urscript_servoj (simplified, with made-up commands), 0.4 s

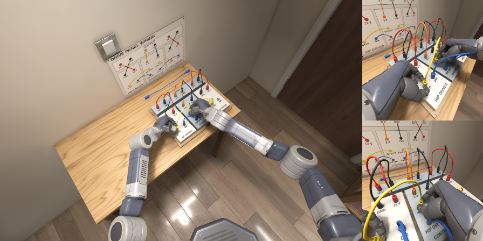R joints 11 64 -72 46 34 -38 82, 746 -39 61, 26 51 -82, 91 -42 3, 0, tips 17 40 123, 16 60 126, 7 45 63, -10 43 56, -22 42 51. L joints 21 63 -64 45 88 -47 5, 682 59 67, -12 -59 -80, -98 20 1, 8, tips 16 -30 124, 16 -63 125, 6 -43 71, -10 -41 63, -21 -39 58. Torso joints 553. Base. Camera 272 141 957, 44 -12 -89, -32 -95 -3
right: servoj([0.1994, 1.1255, -1.2611, 0.8033, 0.5880, -0.6717, 1.4352])
right: rq_move(255)
right: set_thumb([0.017, 0.040, 0.123])
right: set_index([0.016, 0.060, 0.126])
right: set_middle([0.007, 0.045, 0.063])
right: set_ring([-0.010, 0.043, 0.056])
right: set_little([-0.022, 0.042, 0.051])
left: servoj([0.3749, 1.0944, -1.1218, 0.7809, 1.5278, -0.8195, 0.0859])
left: rq_move(234)
left: set_thumb([0.016, -0.030, 0.124])
left: set_index([0.016, -0.063, 0.125])
left: set_middle([0.006, -0.043, 0.071])
left: set_ring([-0.010, -0.041, 0.063])
left: set_little([-0.021, -0.039, 0.058])
set_torso([0.553])
set_base([0.000, 0.000, 0.0000])

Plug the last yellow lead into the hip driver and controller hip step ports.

right: servoj([0.1853, 1.1149, -1.2642, 0.7655, 0.6039, -0.6620, 1.4209])
right: set_thumb([0.021, 0.077, 0.101])
right: set_index([0.025, 0.016, 0.098])
right: set_middle([0.006, 0.045, 0.063])
left: servoj([0.3962, 1.1256, -1.1929, 0.8736, 1.3926, -0.7910, 0.3202])
left: rq_move(255)
left: set_thumb([0.015, -0.037, 0.124])
left: set_index([0.016, -0.056, 0.126])
left: set_middle([0.006, -0.044, 0.074])
left: set_ring([-0.010, -0.040, 0.066])
left: set_little([-0.021, -0.039, 0.059])
set_base([0.000, 0.000, -0.0002])
